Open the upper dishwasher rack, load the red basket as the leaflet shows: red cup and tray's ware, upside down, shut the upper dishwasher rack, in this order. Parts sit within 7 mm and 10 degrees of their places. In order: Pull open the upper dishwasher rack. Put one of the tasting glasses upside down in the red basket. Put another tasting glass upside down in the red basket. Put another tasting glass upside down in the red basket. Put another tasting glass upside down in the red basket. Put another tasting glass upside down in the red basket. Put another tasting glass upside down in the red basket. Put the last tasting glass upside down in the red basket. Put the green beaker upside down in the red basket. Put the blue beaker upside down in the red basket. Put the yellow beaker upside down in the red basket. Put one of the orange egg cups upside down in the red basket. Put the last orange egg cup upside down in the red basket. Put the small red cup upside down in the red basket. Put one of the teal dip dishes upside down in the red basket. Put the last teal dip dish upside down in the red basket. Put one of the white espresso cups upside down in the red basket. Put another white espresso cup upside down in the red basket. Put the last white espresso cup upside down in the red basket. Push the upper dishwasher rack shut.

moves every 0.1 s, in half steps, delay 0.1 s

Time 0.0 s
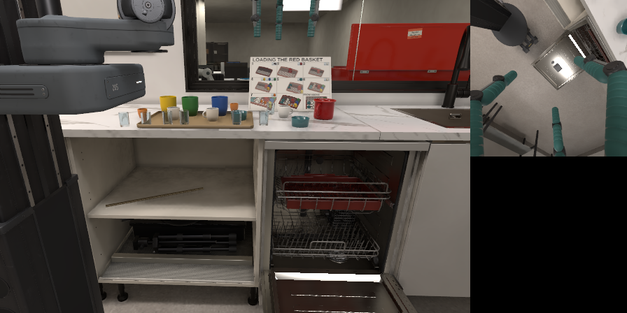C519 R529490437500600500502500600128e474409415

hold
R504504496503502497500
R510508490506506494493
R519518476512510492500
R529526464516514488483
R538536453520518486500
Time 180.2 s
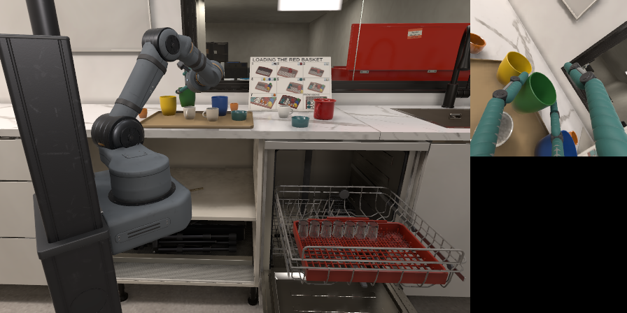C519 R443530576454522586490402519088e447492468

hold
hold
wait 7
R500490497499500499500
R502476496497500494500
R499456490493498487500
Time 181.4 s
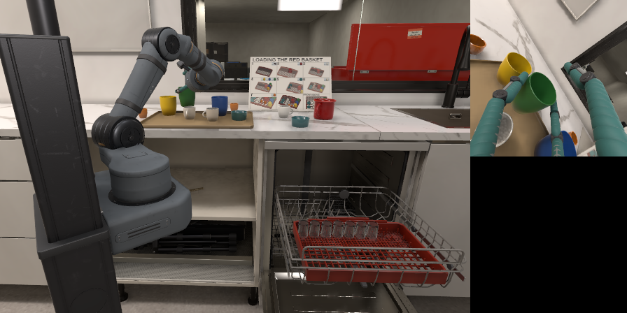C519 R443529576453522586489402519088e446491467

R495440483491496479500
R485432470484492468500
R477436458480488458500
R469458447474484450500
R461486438470478445500
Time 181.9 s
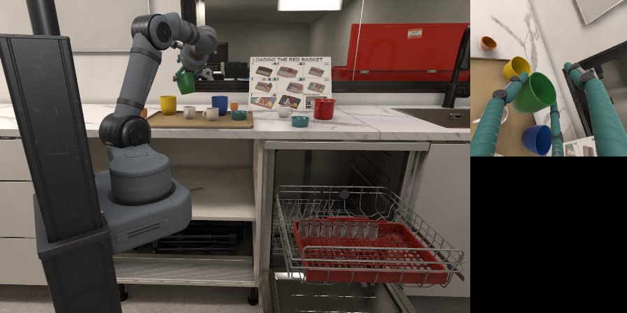C519 R441514569457543579465411529088e442484460

R451520431466474444500
R445548428463470444500
R441570426460466447500
R440586425457462449500
R440596428456460454500
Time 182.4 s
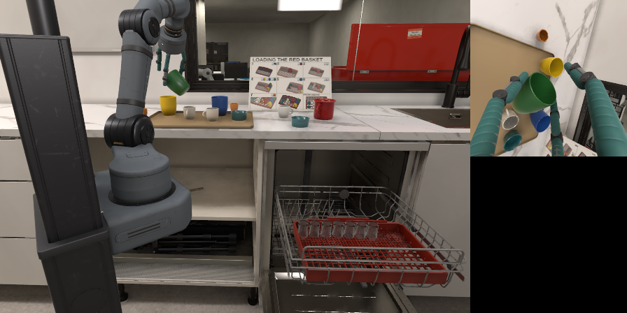C519 R428520551474582552419452535088e434481460

R441600432453460459500
R449596441453460465500e453530555
R459590451458464471500
R470576462467472479500
R479558475476480487500
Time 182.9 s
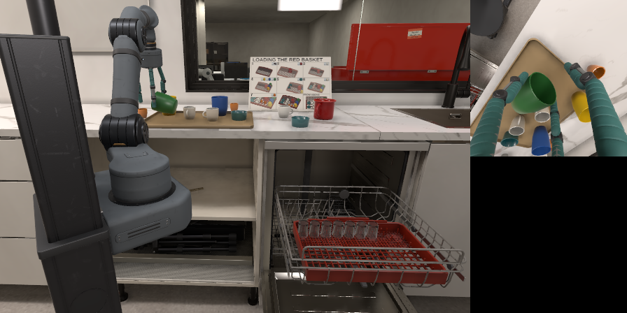C519 R415544535498599511401496512088e422486469

R490540487486488494500
R497528494
R499516499
R499506499500500500514
R497504500500500500512
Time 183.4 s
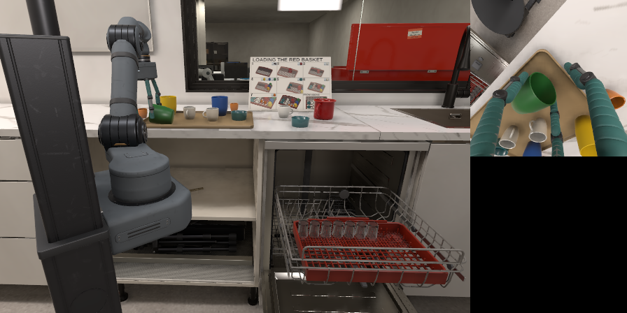C519 R412554531504600500400504503088e418489474

hold
hold
hold
hold
R500496500
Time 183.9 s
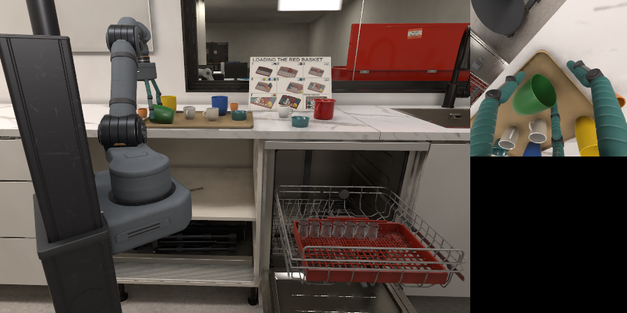C519 R412555531504600500400504503100e418489474

R501490499
R503480497
R504470496
R510462493500504503500
R517458489498508504500
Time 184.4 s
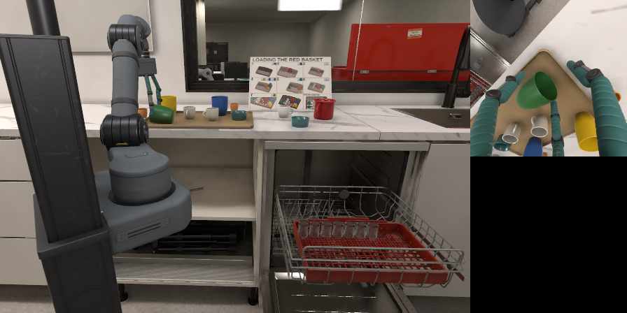C519 R413550530504600500400504503100e419489474

R527458482500516508500
R533460474498526513500
R541466464497540520500
R543474464495554527505
R542488466489564532500
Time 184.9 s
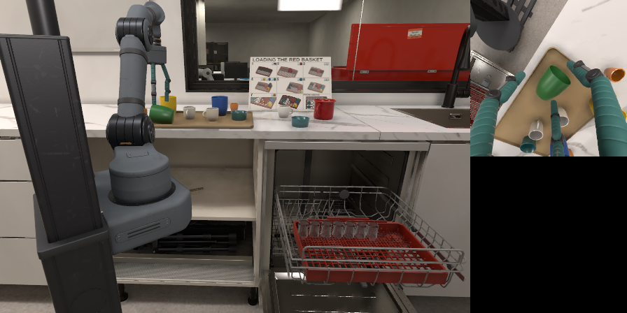C519 R421539524491600500405491528100e427485469

R538498470485572536500e540492476
R532508478481572538500
R526512484475570538500
R527512494469568537500
R527512502465568539500
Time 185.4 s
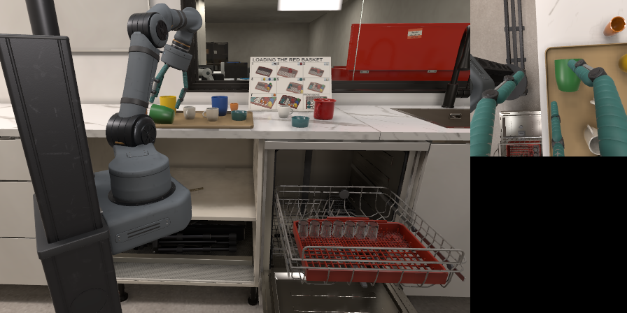C519 R430540517457590500450476583105e439483463

R524510511461564537500
R522506518455560537500
R522498529451556538500
R523492539451554538500
R522488543454546536500
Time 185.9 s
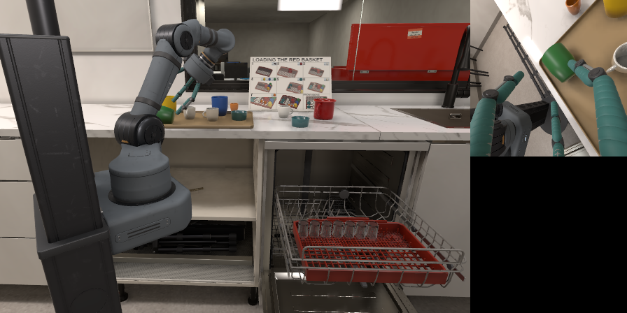C519 R437541522428569500510510599105e456489471

R516484540460538530500
R511486531470526520500
R507490521481516515500
R503494511
R501498504499502501500
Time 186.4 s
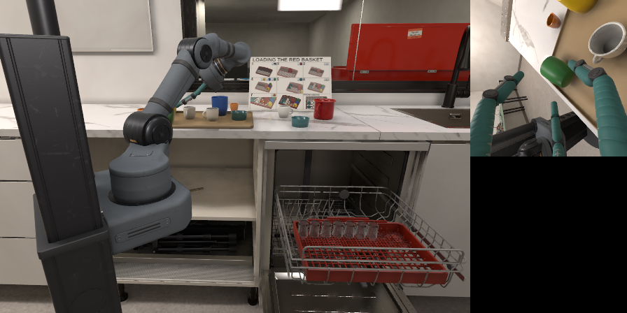C519 R440538531415553503529543585105e469498480

hold
hold
R497506500501500501500
R492514500501500504495
R482526498500500506500
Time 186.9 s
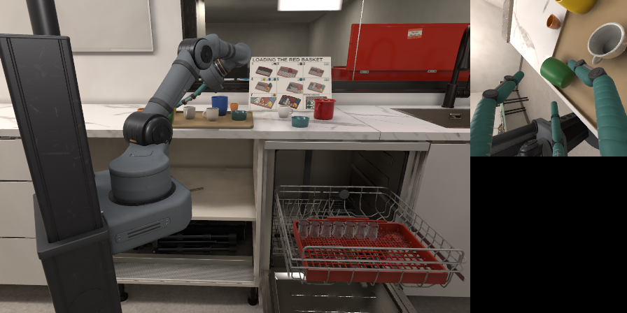C519 R440538531415552503529543586105e469498481

R473536498501500507490
R469542499501500507500
R469544499501500507500
R472538499500500506500
R477528499500500503500
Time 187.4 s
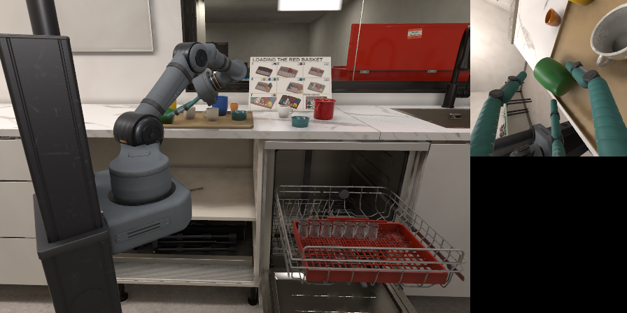C519 R432549531411546503526544586095e465501481

R486516500
R494508500500500500460
R499504501500500500460
R499502501500500500460
R497502500500500500460
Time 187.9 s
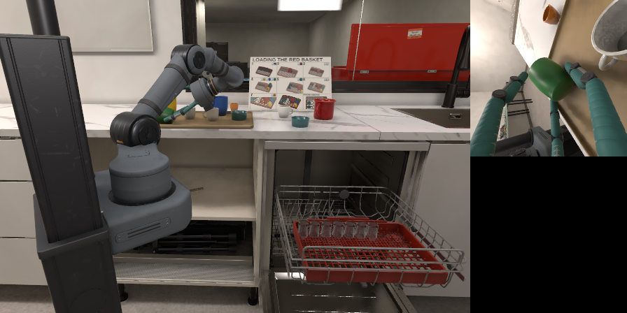C519 R430552531411545503525544586086e463502482

R499500499500500500460
R500500500500500500490
R500500500500500500490
R500500500500500500490
hold
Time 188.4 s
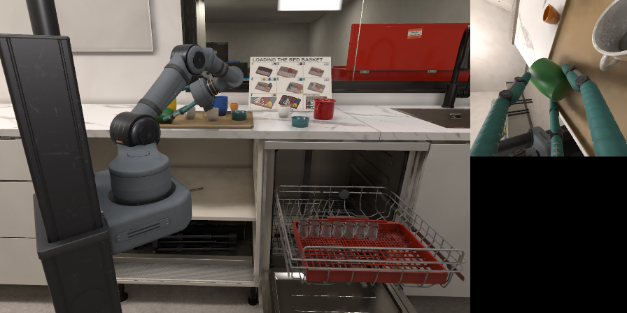C519 R429552531411545503525544586077e463502482

hold
R503492500
R503482500
R510464499
R516452499
R517456500
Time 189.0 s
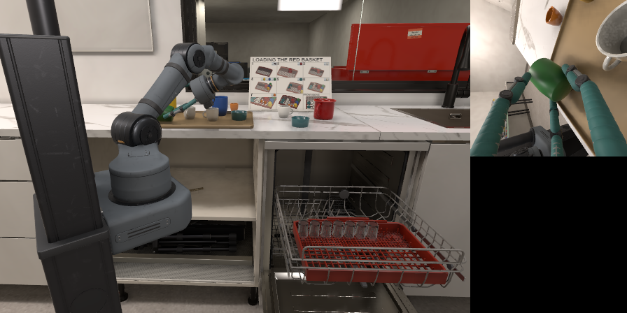C519 R430548531411545503526544586076e464501481

R513470499500500500500
R506484500
hold
hold
hold
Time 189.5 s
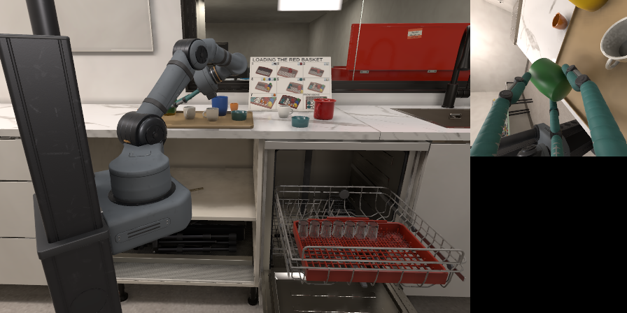C519 R433541531411545504526544586076e465499480

R509494492502500496500
R522490479505500487500
R541482461509500475500
R558476448512500466500e484460446
R579476436514498459500
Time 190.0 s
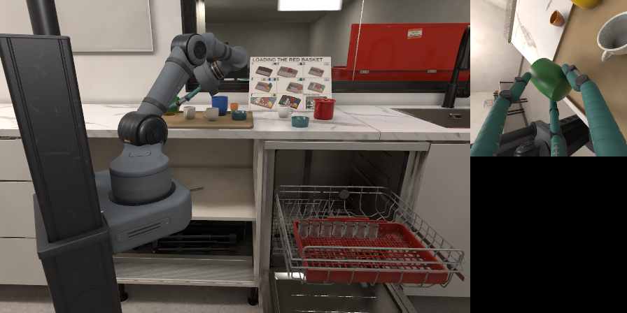C519 R438539526416554506530538587076e465494475

R592478429514498454500
R607486429513496452500
R612492432512494455500
R616500437508494459500
R619506439507496461500
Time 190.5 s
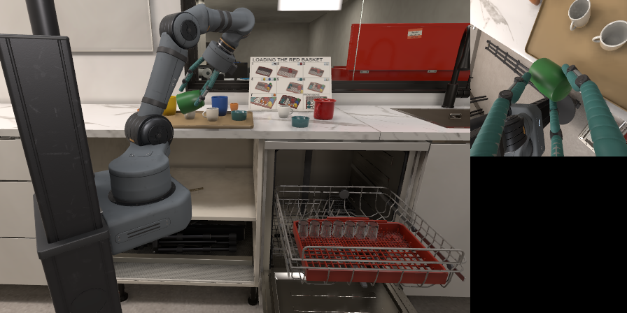C519 R464533508444581515539510591076e462483458

R622512445507496463500
R623518449505496465500
R624522454504496466500
R623524455505496468500
R623528458504496469500
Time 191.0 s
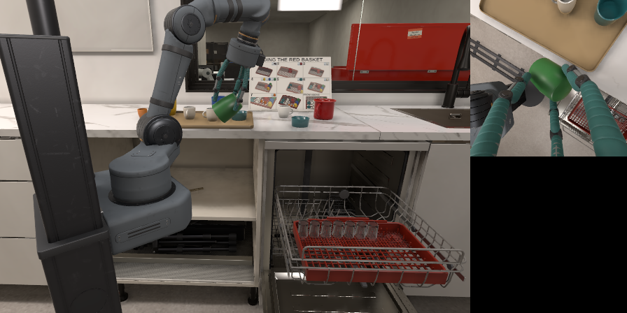C519 R497537494473594519536491593077e467481451

R623530461502498470500e530512494
R624534465504498472500e534516495
R623538466504496472500
R624540468502498473500
R624542471501498475500
